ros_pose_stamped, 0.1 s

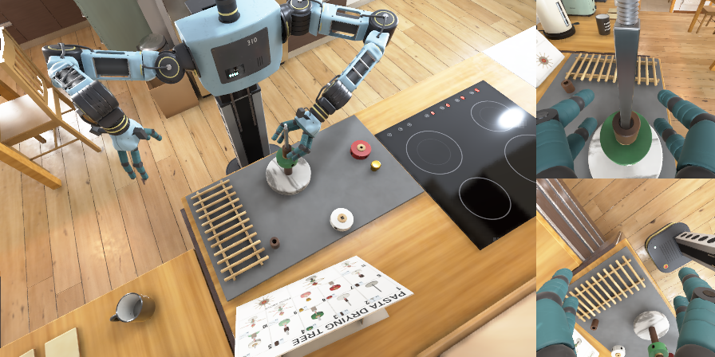R 315 -407 313, -1 1 -100, -84 55 1, 112, tips 19 -66 131, 19 66 131, -19 66 131, -19 -66 131. L 427 -13 209, 9 -86 -50, -100 -10 0, 68, tips 19 42 131, 19 -42 131, -19 -42 131, -19 42 131. Base. Camera 886 -229 939, -46 14 -88, 44 89 -9
right_pose: {position: {x: 0.3149, y: -0.4068, z: 0.3125}, orientation: {x: 0.476, y: -0.880, z: -0.006, w: 0.003}}
right_gripper: {position: 0.1117}
right_thumb: {thumb_x: 0.0186, thumb_y: -0.0659, thumb_z: 0.1311}
right_index: {index_x: 0.0186, index_y: 0.0658, index_z: 0.1312}
right_middle: {middle_x: -0.0186, middle_y: 0.0657, middle_z: 0.1312}
right_ring: {ring_x: -0.0186, ring_y: -0.0658, ring_z: 0.1312}
left_pose: {position: {x: 0.4272, y: -0.0134, z: 0.2089}, orientation: {x: 0.643, y: -0.583, z: 0.370, w: 0.333}}
left_gripper: {position: 0.0681}
left_thumb: {thumb_x: 0.0186, thumb_y: 0.0424, thumb_z: 0.1313}
left_index: {index_x: 0.0186, index_y: -0.0419, index_z: 0.1313}
left_middle: {middle_x: -0.0186, middle_y: -0.0421, middle_z: 0.1310}
left_ring: {ring_x: -0.0186, ring_y: 0.0420, ring_z: 0.1310}
base: {forward: 0.0000, left: 0.0000, turn_left: 0.000}

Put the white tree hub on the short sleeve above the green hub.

right_pose: {position: {x: 0.3149, y: -0.4070, z: 0.3124}, orientation: {x: 0.476, y: -0.880, z: -0.006, w: 0.003}}
right_index: {index_x: 0.0186, index_y: 0.0657, index_z: 0.1312}
right_ring: {ring_x: -0.0186, ring_y: -0.0657, ring_z: 0.1312}
left_pose: {position: {x: 0.4269, y: 0.0225, z: 0.2129}, orientation: {x: 0.650, y: -0.580, z: 0.366, w: 0.328}}
left_gripper: {position: 0.0817}
left_thumb: {thumb_x: 0.0186, thumb_y: 0.0519, thumb_z: 0.1313}
left_index: {index_x: 0.0186, index_y: -0.0519, index_z: 0.1313}
left_middle: {middle_x: -0.0186, middle_y: -0.0516, middle_z: 0.1310}
left_ring: {ring_x: -0.0186, ring_y: 0.0515, ring_z: 0.1310}
base: {forward: -0.0001, left: 0.0001, turn_left: 0.000}
